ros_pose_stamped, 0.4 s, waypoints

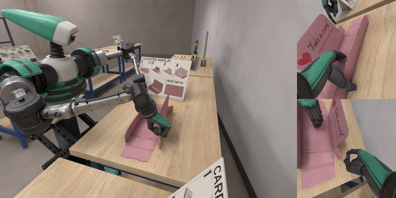R 628 -163 94, -13 -15 -98, 63 75 -20, 0, tips 33 78 95, 29 110 121, 5 40 64, -10 37 59, -22 37 55. L 498 107 17, 0 2 -100, -75 66 1, 96, tips 16 8 123, 21 -106 124, 4 -108 125, -13 -107 122, -28 -103 103. Base. Camera 771 -630 497, -30 85 -43, 95 32 -1
right_pose: {position: {x: 0.6275, y: -0.1631, z: 0.0939}, orientation: {x: -0.340, y: -0.935, z: 0.096, w: 0.036}}
right_gripper: {position: 0.0000}
right_thumb: {thumb_x: 0.0326, thumb_y: 0.0782, thumb_z: 0.0947}
right_index: {index_x: 0.0287, index_y: 0.1102, index_z: 0.1211}
right_middle: {middle_x: 0.0050, middle_y: 0.0400, middle_z: 0.0641}
right_ring: {ring_x: -0.0098, ring_y: 0.0374, ring_z: 0.0590}
right_little: {little_x: -0.0219, little_y: 0.0373, little_z: 0.0548}
left_pose: {position: {x: 0.4981, y: 0.1066, z: 0.0168}, orientation: {x: -0.409, y: 0.912, z: 0.007, w: 0.005}}
left_gripper: {position: 0.0960}
left_thumb: {thumb_x: 0.0162, thumb_y: 0.0078, thumb_z: 0.1231}
left_index: {index_x: 0.0210, index_y: -0.1060, index_z: 0.1237}
left_middle: {middle_x: 0.0038, middle_y: -0.1078, middle_z: 0.1247}
left_ring: {ring_x: -0.0127, ring_y: -0.1067, ring_z: 0.1215}
left_little: {little_x: -0.0281, little_y: -0.1031, little_z: 0.1029}
base: {forward: 0.0000, left: 0.0000, turn_left: 0.000}

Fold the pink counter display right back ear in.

right_pose: {position: {x: 0.6302, y: -0.1525, z: 0.0425}, orientation: {x: -0.349, y: -0.932, z: 0.092, w: 0.038}}
right_thumb: {thumb_x: 0.0325, thumb_y: 0.0781, thumb_z: 0.0946}
right_index: {index_x: 0.0285, index_y: 0.1099, index_z: 0.1211}
right_middle: {middle_x: 0.0050, middle_y: 0.0400, middle_z: 0.0640}
right_ring: {ring_x: -0.0103, ring_y: 0.0367, ring_z: 0.0598}
right_little: {little_x: -0.0217, little_y: 0.0374, little_z: 0.0549}
left_pose: {position: {x: 0.4958, y: 0.1090, z: 0.0035}, orientation: {x: -0.410, y: 0.911, z: 0.031, w: -0.011}}
left_gripper: {position: 0.0851}
left_thumb: {thumb_x: 0.0152, thumb_y: 0.0069, thumb_z: 0.1240}
left_index: {index_x: 0.0212, index_y: -0.1061, index_z: 0.1235}
left_middle: {middle_x: 0.0038, middle_y: -0.1007, middle_z: 0.1278}
left_ring: {ring_x: -0.0126, ring_y: -0.1068, ring_z: 0.1215}
left_little: {little_x: -0.0284, little_y: -0.1043, little_z: 0.1019}
base: {forward: -0.0001, left: 0.0000, turn_left: 0.000}
